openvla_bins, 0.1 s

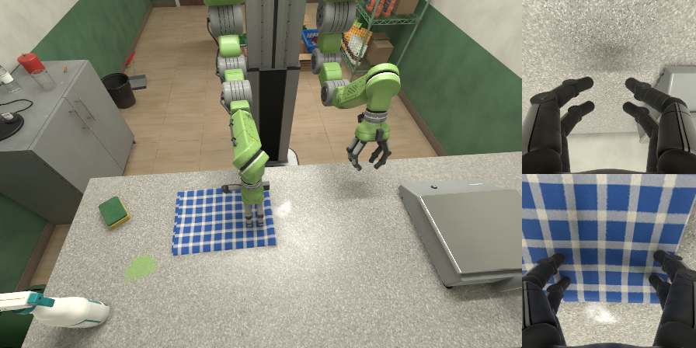R -28 109 811, -1 57 82, -13 -81 57, 113, tips 18 -64 146, 18 65 147, -18 65 147, -18 -64 147. L 341 -36 774, 7 82 57, 99 -10 1, 40, tips 18 28 147, 18 -28 146, -18 -28 146, -18 28 146. Camera 741, 0 -58 -81

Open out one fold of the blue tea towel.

140 130 128 127 128 129 223 128 128 128 128 128 128 128 128 128 128 128 128 128 128 128 128 128 128 81 128 128 128 128 128 128 128 128 128 128 128 128
